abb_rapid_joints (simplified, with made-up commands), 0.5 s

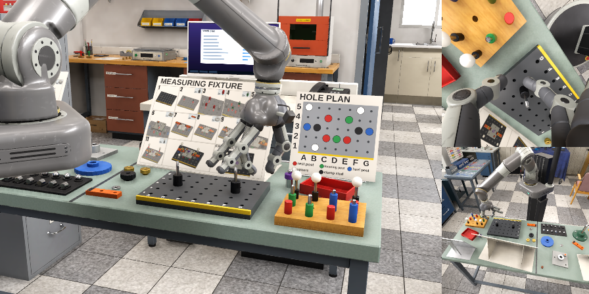R joints -41 50 -50 104 31 62 132, 588 34 88, -5 0 -100, -100 1 5, 26, tips 0 -26 176, 30 124 158, 0 24 178, -30 121 160. Torso joints 862. Base. Camera -22 -921 440, 45 86 -26, 89 -46 1
MoveAbsJ [-40.9,50.2,-49.9,103.9,30.6,62.2,132.4], v10, fine, tool0;
g_MoveTo 26.5;
Set_thumb [0.0,-26.0,176.0];
Set_index [30.3,123.5,158.1];
Set_middle [0.0,23.8,178.1];
Set_ring [-30.3,121.0,160.3];
Set_torso [862.3];
Set_base [0.0,0.0,0.0];

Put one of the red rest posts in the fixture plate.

MoveAbsJ [-25.3,53.8,-47.6,94.1,29.0,64.3,120.4], v300, fine, tool0;
g_MoveTo 26.3;
Set_thumb [0.0,-25.7,175.8];
Set_index [30.3,125.3,156.3];
Set_middle [0.0,23.2,178.0];
Set_ring [-30.3,125.2,156.7];
Set_base [0.2,0.0,0.0];
